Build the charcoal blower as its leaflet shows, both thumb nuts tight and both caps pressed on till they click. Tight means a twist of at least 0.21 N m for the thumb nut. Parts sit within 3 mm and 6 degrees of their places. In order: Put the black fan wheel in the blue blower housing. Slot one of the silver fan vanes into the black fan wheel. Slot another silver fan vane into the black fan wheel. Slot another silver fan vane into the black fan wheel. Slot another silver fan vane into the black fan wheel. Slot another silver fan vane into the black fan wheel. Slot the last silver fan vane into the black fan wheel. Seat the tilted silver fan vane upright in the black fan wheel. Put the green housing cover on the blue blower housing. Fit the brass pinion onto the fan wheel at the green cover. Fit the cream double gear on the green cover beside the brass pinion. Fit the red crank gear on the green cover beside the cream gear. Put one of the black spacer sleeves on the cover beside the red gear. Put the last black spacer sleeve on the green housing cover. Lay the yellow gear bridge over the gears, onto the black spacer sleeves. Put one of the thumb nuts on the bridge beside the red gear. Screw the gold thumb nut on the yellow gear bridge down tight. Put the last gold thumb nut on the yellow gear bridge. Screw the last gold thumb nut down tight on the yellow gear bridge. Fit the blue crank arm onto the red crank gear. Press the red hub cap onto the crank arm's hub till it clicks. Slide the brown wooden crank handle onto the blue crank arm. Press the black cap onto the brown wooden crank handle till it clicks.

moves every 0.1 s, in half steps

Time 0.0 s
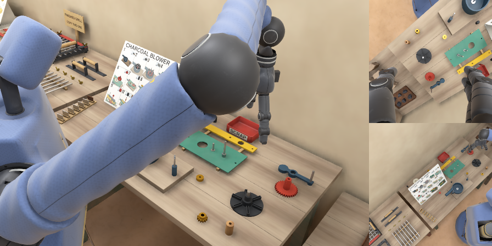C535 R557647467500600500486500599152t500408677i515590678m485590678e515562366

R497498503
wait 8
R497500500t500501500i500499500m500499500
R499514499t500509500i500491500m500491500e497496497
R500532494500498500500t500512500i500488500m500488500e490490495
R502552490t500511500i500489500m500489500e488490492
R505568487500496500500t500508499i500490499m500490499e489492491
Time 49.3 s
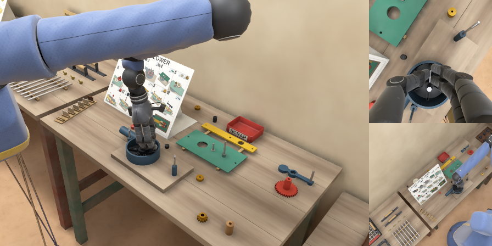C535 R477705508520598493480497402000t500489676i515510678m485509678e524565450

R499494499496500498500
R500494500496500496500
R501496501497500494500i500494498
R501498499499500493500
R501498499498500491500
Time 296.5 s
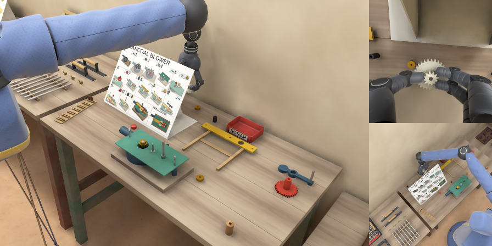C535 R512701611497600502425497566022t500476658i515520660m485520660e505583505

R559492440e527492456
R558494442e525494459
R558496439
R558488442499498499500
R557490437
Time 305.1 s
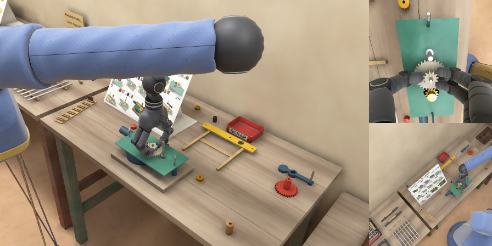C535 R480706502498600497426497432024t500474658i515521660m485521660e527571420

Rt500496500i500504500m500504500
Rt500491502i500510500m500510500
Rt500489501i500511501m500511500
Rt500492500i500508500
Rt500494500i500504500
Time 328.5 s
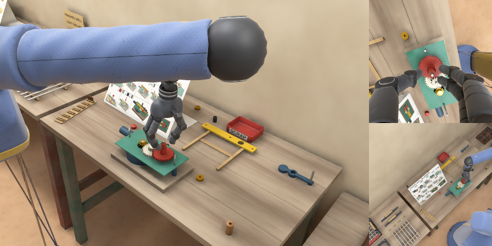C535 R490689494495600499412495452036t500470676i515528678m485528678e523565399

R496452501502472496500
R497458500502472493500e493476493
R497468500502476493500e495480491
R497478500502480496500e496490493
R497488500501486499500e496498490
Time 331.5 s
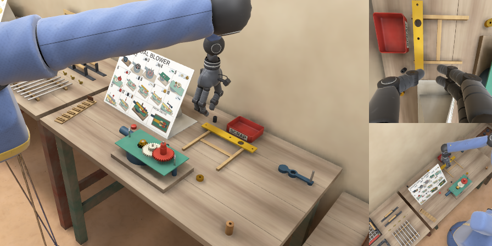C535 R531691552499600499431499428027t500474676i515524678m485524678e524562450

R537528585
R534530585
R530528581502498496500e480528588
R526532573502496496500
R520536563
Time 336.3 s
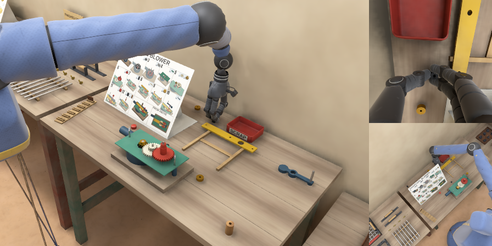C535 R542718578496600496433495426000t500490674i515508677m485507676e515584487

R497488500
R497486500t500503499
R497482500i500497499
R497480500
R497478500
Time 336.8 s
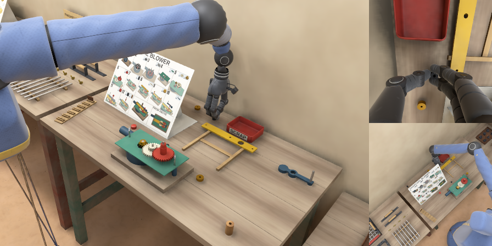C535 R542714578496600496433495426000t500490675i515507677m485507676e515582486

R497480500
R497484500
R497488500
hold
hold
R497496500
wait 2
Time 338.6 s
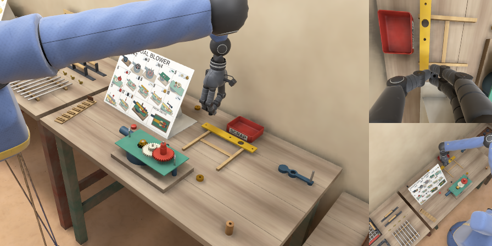C535 R534692551497600497433496426000t500490675i515507677m485507676e523563454

R457472412e509482418
R457474412i500496499
R457472412
R457476412
R457476412t500504498e498492418
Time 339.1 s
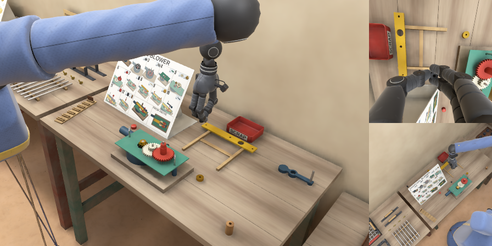C535 R525686530497600497433496426000t500490675i515507677m485507676e525559430

R456482413e498492421
R453486416e496498422
R451490417e495504423
R447498415e494512422
R449498417e491512425
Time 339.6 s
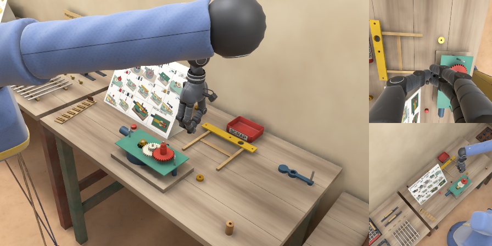C535 R513683508497600497433496426000t500491675i515507677m485507676e524558408

R447502418e488514424
R451504423e488518427
R460508436e490518441
R470516452
R483526475
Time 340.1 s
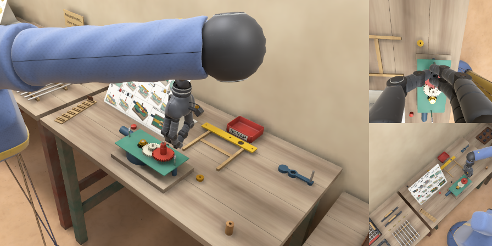C535 R501686487497600497433496426000t500491675i515507677m485507676e521561391

R492526491
R497516500
hold
R497498500
hold
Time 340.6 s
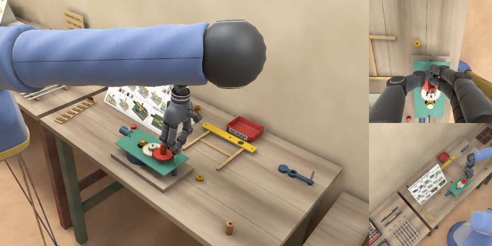C535 R501690486496600496433495426000t500491675i515507677m485507676e521564391

hold
hold
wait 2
R497500500
R497504500
R499504499
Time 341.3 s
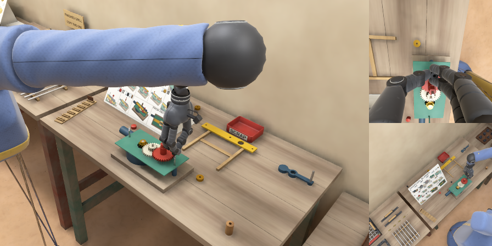C535 R501691486496600496433495426000t500491675i515507677m485507676e522564391

R497504500
hold
R496502501
R497498500
hold
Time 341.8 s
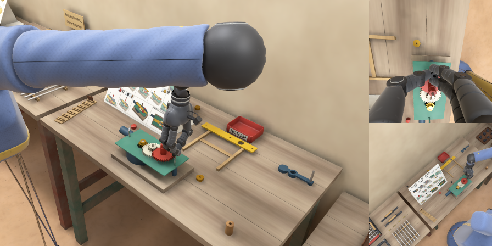C535 R501692486496600496433495426000t500491675i515506677m485507676e522565392

hold
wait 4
R497496500
R499496499
hold
hold
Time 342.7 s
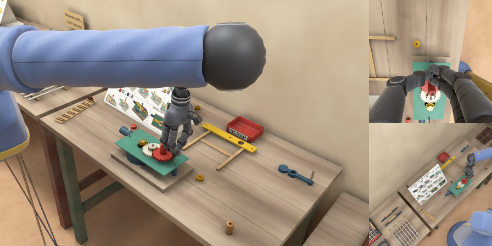C535 R501691485496600496433495426000t500491675i515506677m485507676e522565391

R497498500
R497500500
hold
R497500500
R499500501
R497502503
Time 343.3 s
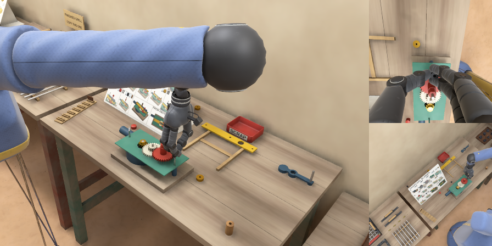C535 R501692485496600496433495426000t500491675i515506677m485507676e522565391

R496502501
R497502500
R497502500t500502500i500498500m500498500
R497506500i500499500m500499500
R497508500
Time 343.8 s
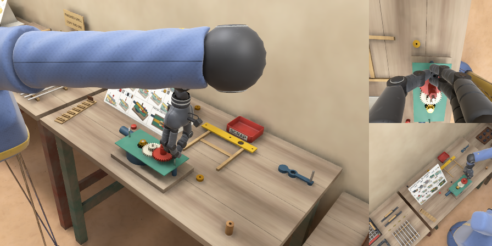C535 R501694486496600496433495426000t500491675i515507678m485507677e522566392

R497508500i500498499m500498500
R497508500t500503499
R497510500
R496510501i500497499m500497499
R496508501
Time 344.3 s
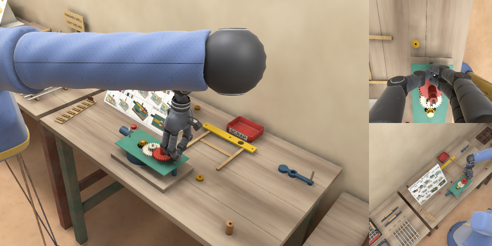C535 R501697485496600496433495426000t500491675i515507677m485507678e522568392

R497506500
R497504500
hold
hold
hold
Rt500501499i500500499m500500499
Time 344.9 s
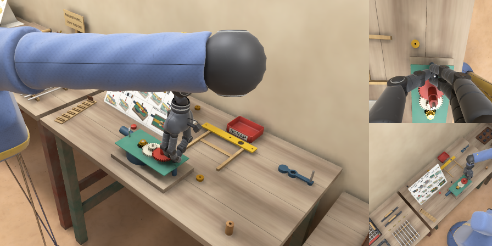C535 R501698486496600496433495426000t500491675i515506677m485507677e523569393

Rt500493500i500508500m500508500
Rt500486501i500515501m500515501
Rt500485501i500516501m500515501
Rt500490501i500516501m500515501
Ri500515502m500514502
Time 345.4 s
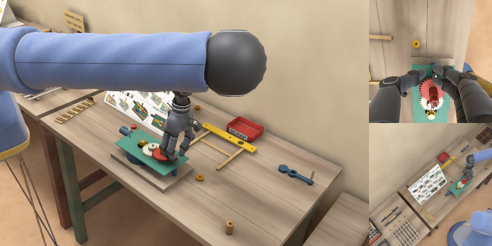C535 R502698486496600497433495426016t500477676i515515676m485516677e523568393

Ri500515502m500513502
R497498500i500506501m500505501
Ri500498500m500498500
Ri500495500m500495500
Ri500495500
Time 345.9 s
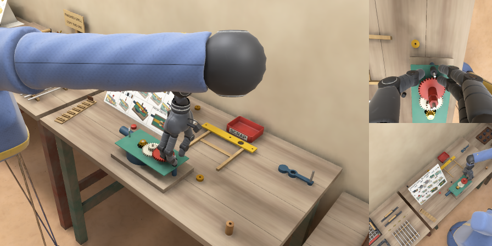C535 R501698486496600496433495426029t500475677i515526678m485526678e523569393

hold
hold
R497476500
R498456504
R509444519500506500500e496472504
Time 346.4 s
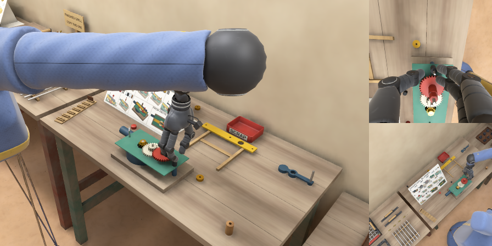C535 R501694486496600497433495426026t500475677i515524678m485524678e522567391

R521444538499512499500
R536456560500522497500
R545470573502530496500
R550482582503534497500e510490559
R554484586503536497500e510490567
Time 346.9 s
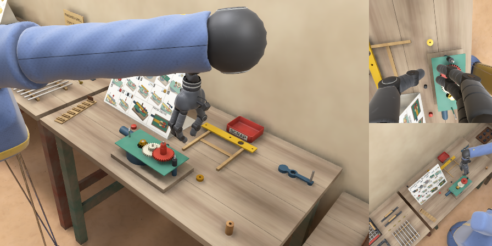C535 R511685501498600498419497442026t500475677i515524678m485524678e523561403

R554488589503536494500e510496570
R551494589503536494500e508504571
R547500581502536496500e508510568
R543504571503536497500e506512565
R542508567501536499500
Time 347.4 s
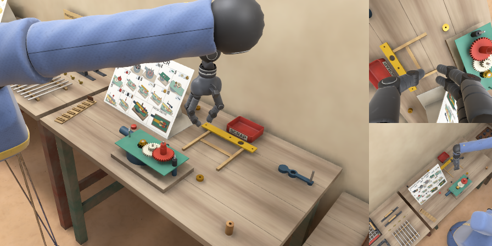C535 R525684524499600500404499472026t500475677i515524678m485524678e525560422

R541514566500536497500
R539514567500538497500
R539514567501536499500
R539512567501536499500
R539514567500536497500e497522571
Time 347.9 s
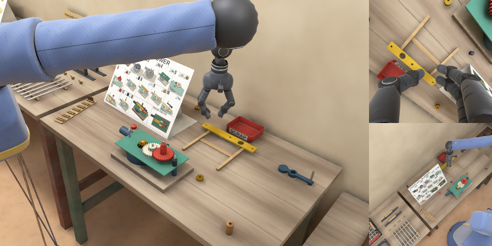C535 R537689541499600499400499505026t500475677i515524678m485524678e526566440

R538514568502536496500e494522571
R538514568501538499500e492526572
R534514567501538499500
R531512569500536497500
R518514570500534497500
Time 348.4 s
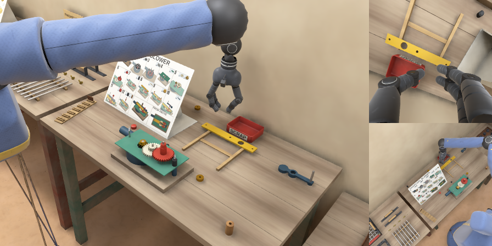C535 R547693559499600499408499538026t500475677i515524678m485524678e523572460

R507512572500534497500
R488514576500530497500
R471514584503524497500
R451514588501522499500e471528584
R440512585500522497500e468524583
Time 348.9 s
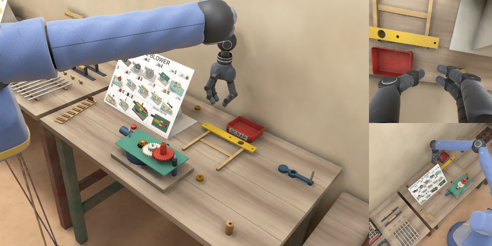C535 R544698580499600500420499561026t500475677i515524678m485524678e518579480

R430508586500518497500e464518585
R427506583501512499500e459500583
R424504580e457496580
R421502577e458506573
R420504573e457516572
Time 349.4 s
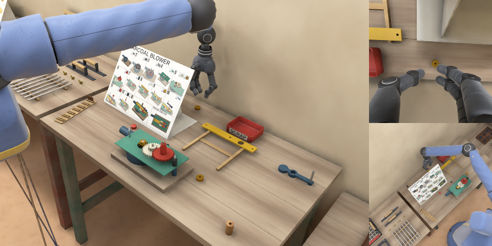C535 R525700602500600500427500568026t500475677i515524678m485524678e508579500

R420502573
R419504574
R420502576
R420500576
R422498574
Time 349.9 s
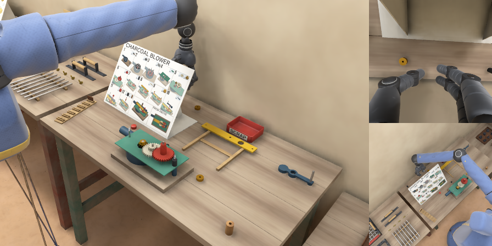C535 R505701622500600500427500568026t500475677i515524678m485524678e495583518

R422500574e427516577
R420502576e421516580
R420500576e417520578
R422500574e412522575
R426506567
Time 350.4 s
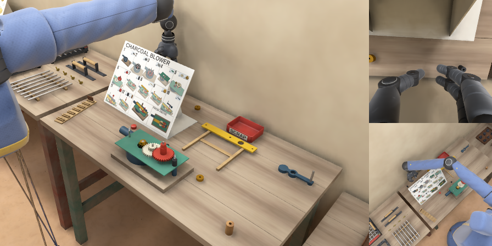C535 R485702642500600500426500568026t500475677i515524678m485524678e476586537

R431508563
R436510561
R438522557
R453522546
R469518531
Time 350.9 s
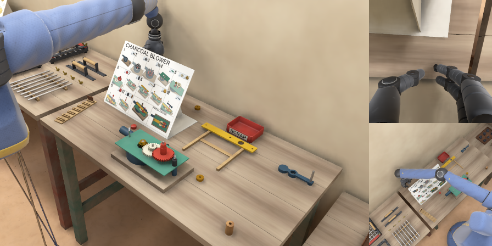C535 R469707657499600499427500568026t500475677i515524678m485524678e452594552

R485508513
hold
hold
hold
hold
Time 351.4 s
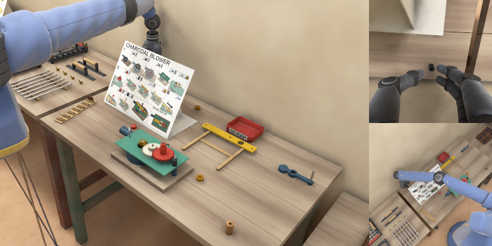C535 R467708660500600500426500568026t500475677i515524678m485524678e447596554

hold
hold
hold
hold
R498498491
R499498490
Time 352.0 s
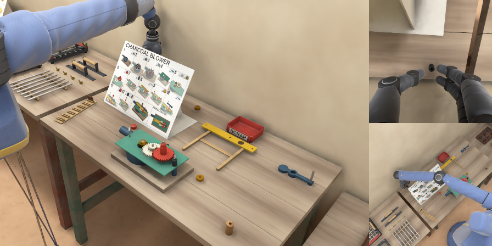C535 R467708659500600500426500568026t500475677i515524678m485524678e448596554

hold
R497496494
hold
Rt500501500i500499500m500498500
R497500497t500502499i500498499m500498499
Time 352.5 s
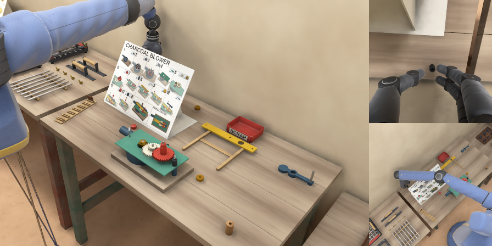C535 R467708659500600500426500568025t500475677i515523678m485523678e450595553

R497506497501500501500t500504499i500497499m500497499
R496514496504500504500t500501500i500499500
R499518496505500506500t500502500i500498500m500498500
R499522496504500504500t500502500m500498500
R500524497t500501500i500499500m500500501
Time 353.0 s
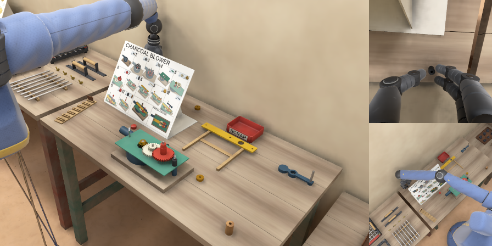C535 R467713659497600503426496568019t500479676i515521678m485520678e452598552

R497522497501500501500t500502500i500498500m500499500
R496520498t500499500i500500501m500501500
R497516497
R499510496i500501500
R499504496t500500501
